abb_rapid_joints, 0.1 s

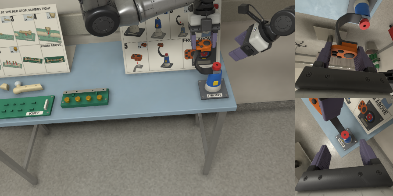R joints -36 44 -38 118 23 -27 -25, 110 -155 1042, 26 58 -77, 91 -42 0, 70. L joints 7 10 -73 102 30 -99 78, 133 -41 1051, -35 -1 -94, 4 -100 0, 55. Torso joints 730. Camera -539 96 1637, 61 7 -79, 1 -100 -8
T_ROB_R: MoveAbsJ [-35.6,43.9,-38.5,118.5,22.7,-26.5,-25.1], vmax, fine, tool0;
T_ROB_R: g_MoveTo 69.6;
T_ROB_L: MoveAbsJ [7.0,10.4,-72.7,102.5,29.6,-99.2,78.2], vmax, fine, tool0;
T_ROB_L: g_MoveTo 54.8;
Set_torso [729.9];

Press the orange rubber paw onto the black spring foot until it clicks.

T_ROB_R: MoveAbsJ [-35.7,43.9,-38.4,118.6,22.7,-26.6,-25.1], vmax, fine, tool0;
T_ROB_L: MoveAbsJ [7.0,10.5,-72.7,102.7,29.4,-98.9,78.1], vmax, fine, tool0;
T_ROB_L: g_MoveTo 73.8;
